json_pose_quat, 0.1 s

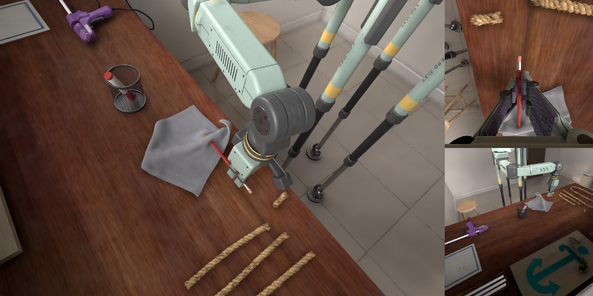R 362 514 791, 11 -9 -99, 66 75 0, 6. Camera 409 791 1312, 0 -54 -84, -98 -16 10
{"arm": {"position": [0.362, 0.514, 0.791], "rotation": [0.066, 0.350, 0.934, -0.025], "gripper": 0.006}}

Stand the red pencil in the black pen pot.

{"arm": {"position": [0.363, 0.513, 0.798], "rotation": [0.090, 0.349, 0.932, -0.034], "gripper": 0.000}}
